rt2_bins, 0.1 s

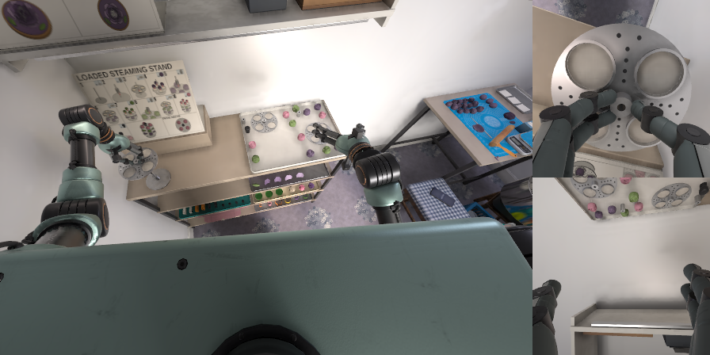R 500 -269 1199, 91 0 -42, 0 100 0, 126, tips 0 -75 146, 12 74 147, -12 74 147. L 535 508 1028, 0 0 -100, -39 92 0, 14, tips 0 18 145, 12 -13 146, -12 -12 145. Base. Camera 115 -3 1658, 43 -3 -90, -7 -100 0

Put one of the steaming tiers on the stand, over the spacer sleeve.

0 128 128 128 128 128 128 0 128 128 128 128 128 128 128 128 128 128 128 121 128 128 128 255 128 128 128 128 128 128 128 128 128 128 128 128
